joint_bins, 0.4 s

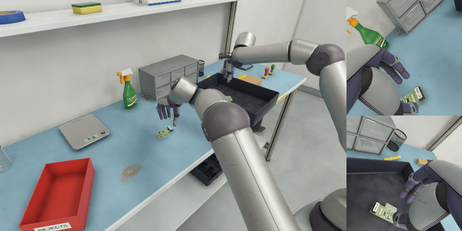R joints 2 36 72 -60 50 67, 667 -430 162, 3 -4 -100, 73 -68 5, 27, tips 17 30 136, 24 74 138, 6 74 138, -14 76 134. L joints -29 56 72 -53 32 52, 686 -51 76, 4 -2 -100, -98 20 -4, 47, tips 17 -20 137, 25 -84 138, 6 -83 138, -15 -84 134. Camera 129 424 616, 61 -54 -58, -67 -74 -1

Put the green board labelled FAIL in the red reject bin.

128 128 128 128 128 128 71 128 128 128 128 128 128 128 128 128 128 128 128 133 140 126 111 121 144 115 128 128 128 128 128 128 128 128 128 128 128 128
